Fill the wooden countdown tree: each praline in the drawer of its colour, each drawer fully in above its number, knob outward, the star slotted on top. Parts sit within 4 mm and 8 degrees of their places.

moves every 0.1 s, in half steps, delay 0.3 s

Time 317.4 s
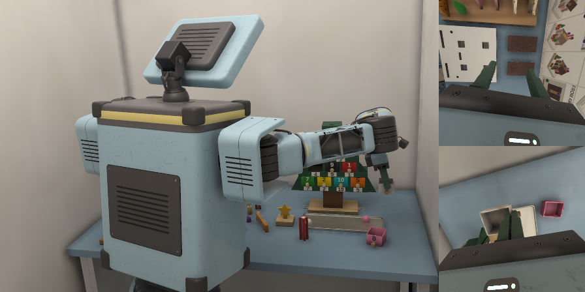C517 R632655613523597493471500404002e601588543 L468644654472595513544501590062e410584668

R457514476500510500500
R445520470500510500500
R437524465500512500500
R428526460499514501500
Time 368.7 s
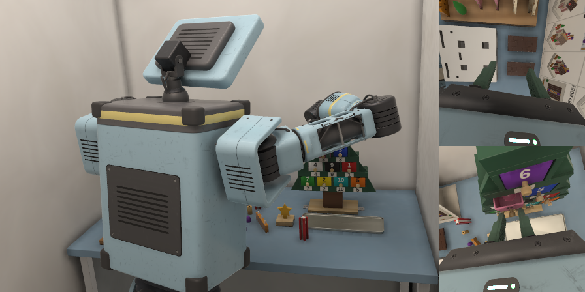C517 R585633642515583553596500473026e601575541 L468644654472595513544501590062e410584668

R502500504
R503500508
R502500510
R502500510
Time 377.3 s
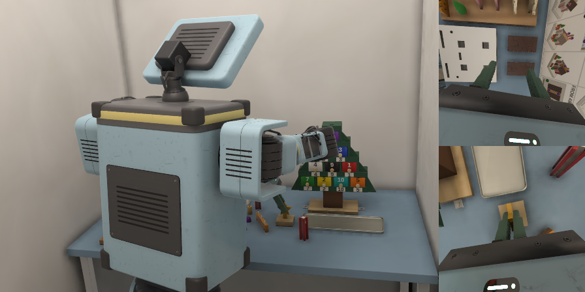C517 R549677632542590488473500404008e571602581 L468644654472595513544501590062e410584668

R500484500
R500482500
R503480500
R506478500
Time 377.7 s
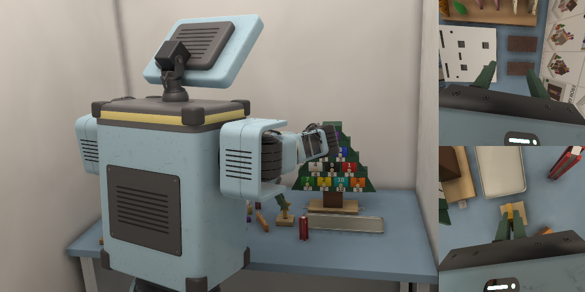C517 R549674632542590488473500404008e572600581 L468644654472595513544501590062e410584668

R511472500
R520466499
R525458499
R528452499500502500500
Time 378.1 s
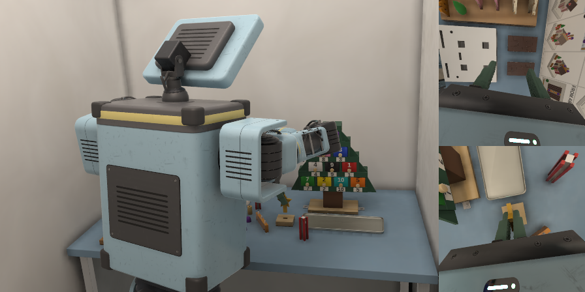C517 R550669632542590488473500404008e573597580 L468644654472595513544501590062e410584668

R534440499
R541428500
R547420500
R548414501e519436480
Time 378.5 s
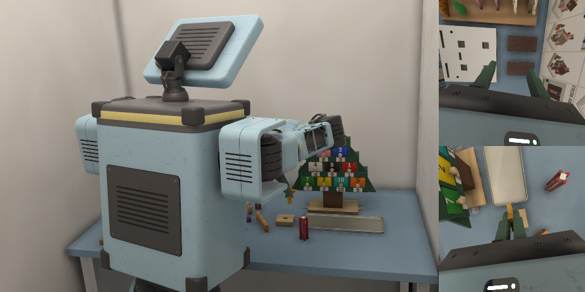C517 R555659632542590488472500404008e577591577 L468644654472595513544501590062e410584668

R547414509e509428484
R544412517
R542414517e495442490
R544414517e491436492
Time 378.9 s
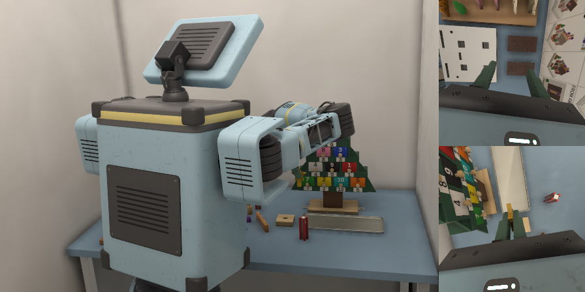C517 R566642632542590488472500404008e582578573 L468644654472595513544501590062e410584668

R546410518
R543412519
R543408519500502500500e480446498
R543412516
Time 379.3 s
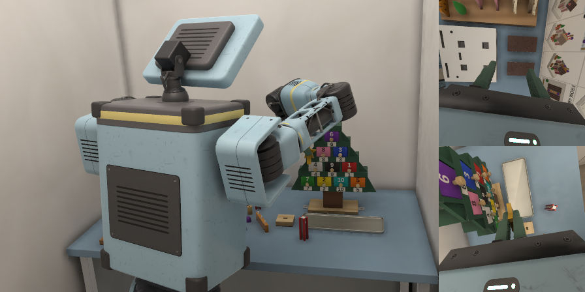C517 R575623636542590488472500404008e580566571 L468644654472595513544501590062e410584668

R539422514
R534434516
R535458527
R535480536
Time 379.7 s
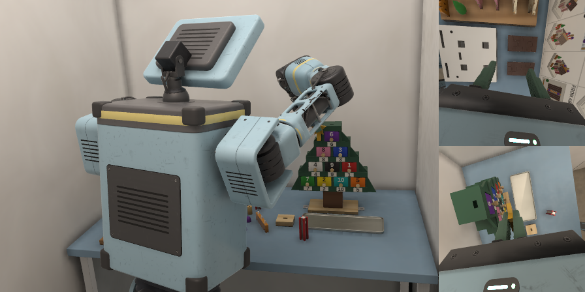C517 R584604639542590487471500404008e576557570 L468644654472595513544501590062e410584668

R531496540
R528498540
R522500532
R513500521
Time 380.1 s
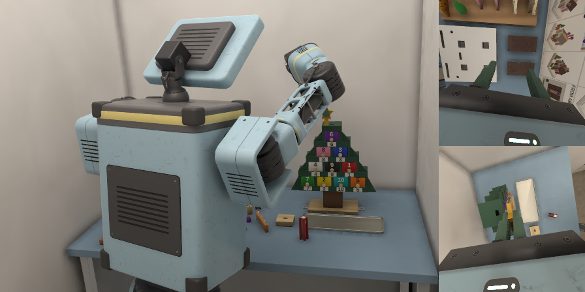C517 R592596645541590487471500404008e570557577 L468644654472595513544501590062e410584668

R507502510
hold
hold
hold
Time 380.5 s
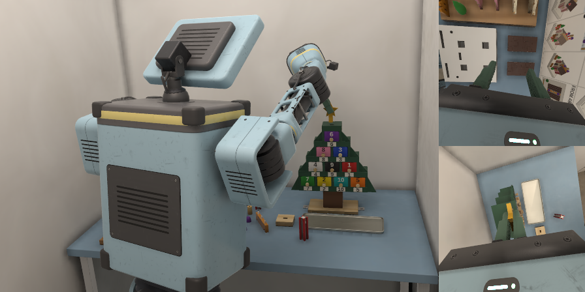C517 R596596651542590487471500404008e563560583 L468644654472595513544501590062e410584668

R501504501
R503508503500498500500
R506512503
R506510500500498500500
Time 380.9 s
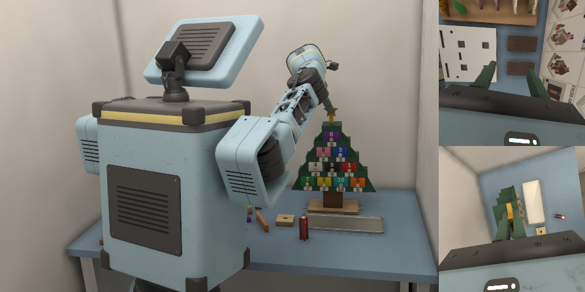C517 R596596651542590488471500404008e563561583 L468644654472595513544501590062e410584668

hold
hold
hold
hold
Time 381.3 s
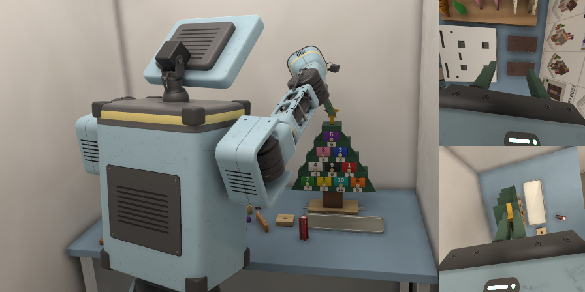C517 R597598651542590488473500404008e564561582 L468644654472595513544501590062e410584668

R500502500
R499504501
R499506501
R499508501
R499510501
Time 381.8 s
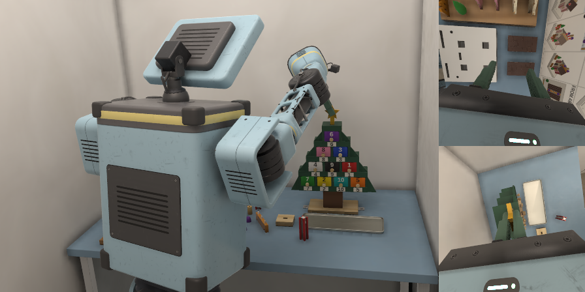C517 R597598651542590488473500404008e564561582 L468644654472595513544501590062e410584668

R500500500
hold
hold
hold
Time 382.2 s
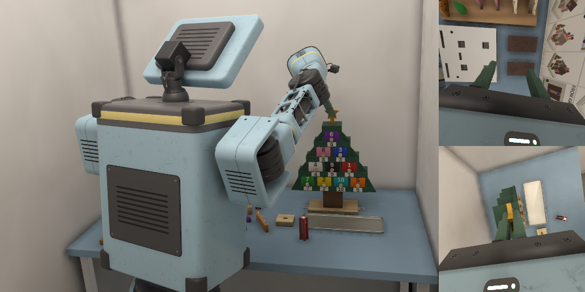C517 R597598651543590488473500404008e564561582 L468644654472595513544501590062e410584668

hold
hold
R499500501
hold
R500500503
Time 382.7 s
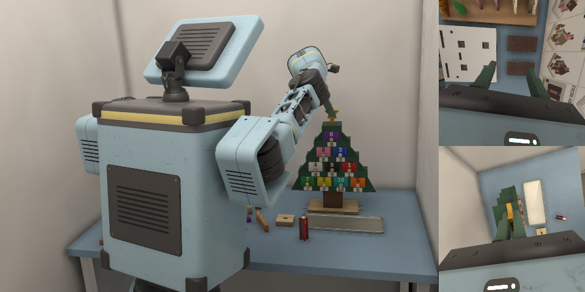C517 R597598651542590488473500404008e564561582 L468644654472595513544501590062e410584668

R501504501
R501506499
R501508499
R501510499
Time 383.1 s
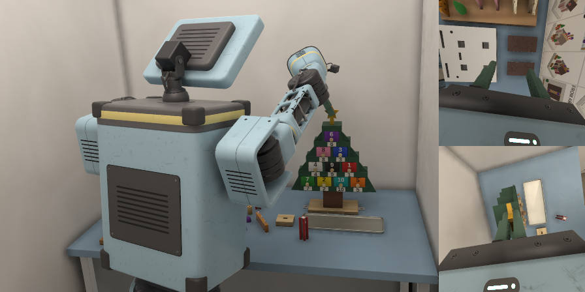C517 R597598652542590488473500404008e564562583 L468644654472595513544501590062e410584668

R501512499
R501500501
hold
R501500499
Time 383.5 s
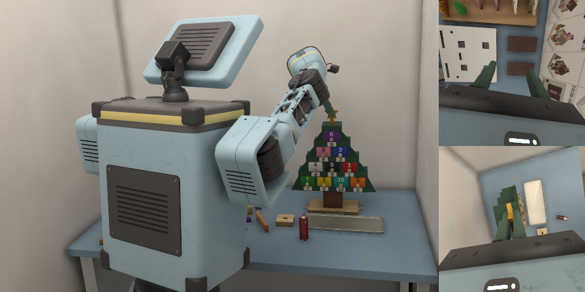C517 R597599652543590489473501404008e564561582 L468644654472595513544501590062e410584668

hold
hold
hold
R497500500
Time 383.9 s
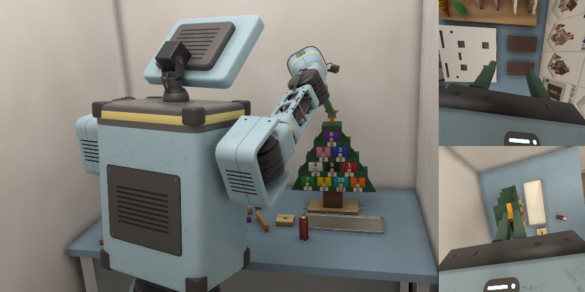C517 R597598652542590488473500404008e564562582 L468644654472595513544501590062e410584669

hold
R497500500
hold
hold
hold
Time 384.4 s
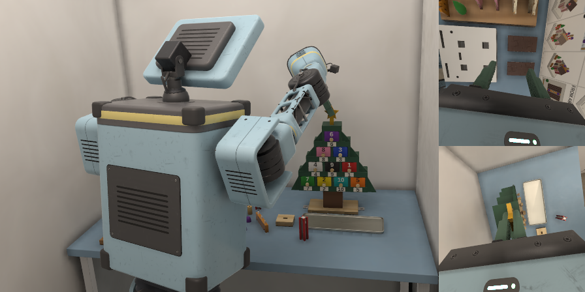C517 R596598652542590488473500404008e564561582 L468644654472595513544501590062e410584668

R500502500
R500506500
R500508500
R500510500
R500510500
R500508500
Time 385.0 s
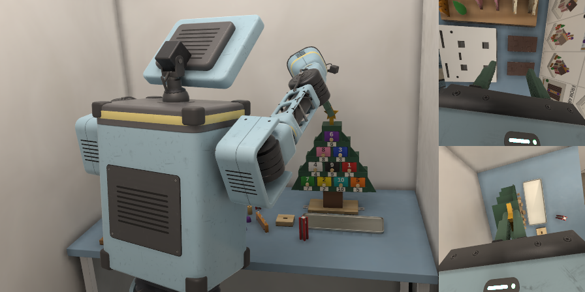C517 R596599652542590488473500404008e564562582 L468644654472595513544501590062e410584668

R500506500
R500508500
R500508500
R500508500
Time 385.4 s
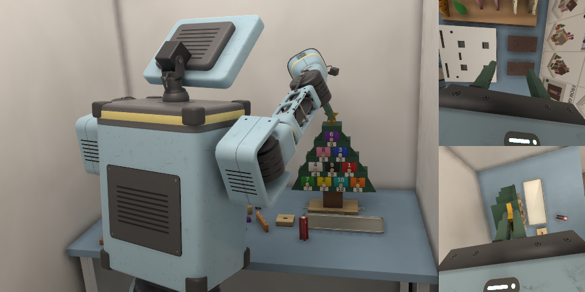C517 R596601652542590488473500404008e565562582 L468644654472595513544501590062e410584668

R500508500
R500510500
hold
hold
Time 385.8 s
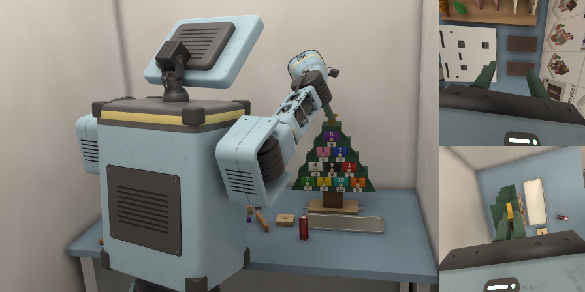C517 R596602652542590488473500404008e566563582 L468644654472595513544501590062e410584668

hold
R500508500
R501506499
hold
R497506500
hold
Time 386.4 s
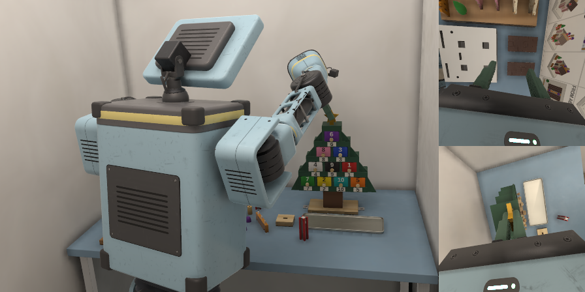C517 R596602652543590488473500404008e566563582 L468645654472595513544501590062e410585668

R500506500
R500506503
hold
R501508501
hold
